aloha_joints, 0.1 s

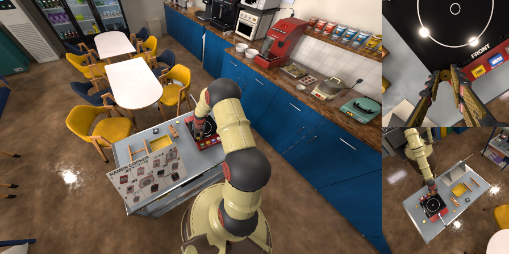R joints 8 23 42 86 0 29 -160, 577 -77 105, 0 0 -100, -48 -88 0, 24. Torso joints 380. Base. Head -19 53. Camera 50 166 1013, 57 -20 -80, -33 -95 0
[0.142, 0.401, 0.725, 1.503, 0.003, 0.505, -2.786, 0.18, 0.380, 0.000, 0.000, 0.000, -0.332, 0.923]

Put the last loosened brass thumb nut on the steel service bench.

[0.141, 0.388, 0.724, 1.513, 0.003, 0.511, -2.890, 0.11, 0.380, 0.000, 0.000, 0.000, -0.331, 0.923]
